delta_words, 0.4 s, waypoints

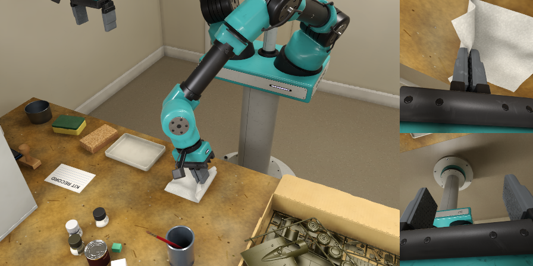R -293 352 936, 0 100 0, -87 0 49, 94. L -2 690 668, 31 94 -15, -84 35 41, 3. Camera 729, -1 63 78, 100 1 0

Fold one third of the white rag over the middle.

R right 0 L left 14 down 18 away 7 tipnear 3 tipright 7 open 15
